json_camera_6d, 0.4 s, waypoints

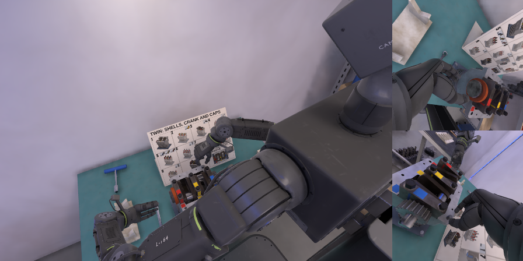R 30 142 928, 4 69 72, -95 26 -19, 9, tips 14 24 104, 13 54 105, 5 38 53, -9 35 48, -18 35 43. L -163 290 837, 92 -21 33, 26 -30 -92, 42, tips 12 -9 105, 17 -63 106, 4 -63 105, -11 -64 102, -23 -64 92. Base. Camera 976, -4 -70 -72
{"right": {"position": [0.030, 0.142, 0.928], "rotation": [0.322, 0.677, -0.662, -0.946, 0.260, -0.194], "gripper": 0.009, "thumb": [0.014, 0.024, 0.104], "index": [0.013, 0.054, 0.105], "middle": [0.005, 0.038, 0.053], "ring": [-0.009, 0.035, 0.048], "little": [-0.018, 0.035, 0.043]}, "left": {"position": [-0.163, 0.290, 0.837], "rotation": [-0.291, -0.930, 0.224, 0.255, -0.301, -0.919], "gripper": 0.042, "thumb": [0.012, -0.009, 0.105], "index": [0.017, -0.063, 0.106], "middle": [0.004, -0.063, 0.105], "ring": [-0.011, -0.064, 0.102], "little": [-0.023, -0.064, 0.092]}, "base": [0.000, 0.000, 0.000]}

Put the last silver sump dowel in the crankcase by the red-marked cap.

{"right": {"position": [0.091, 0.099, 0.914], "rotation": [0.314, 0.673, -0.669, -0.949, 0.252, -0.191], "gripper": 0.014, "thumb": [0.013, 0.021, 0.105], "index": [0.013, 0.057, 0.105], "middle": [0.005, 0.036, 0.061], "ring": [-0.009, 0.034, 0.053], "little": [-0.018, 0.033, 0.049]}, "left": {"position": [-0.179, 0.293, 0.821], "rotation": [-0.249, -0.938, 0.242, 0.329, -0.317, -0.890], "gripper": 0.021, "thumb": [0.013, -0.021, 0.104], "index": [0.018, -0.057, 0.105], "middle": [0.004, -0.059, 0.105], "ring": [-0.011, -0.061, 0.102], "little": [-0.023, -0.063, 0.092]}, "base": [0.000, 0.000, 0.000]}
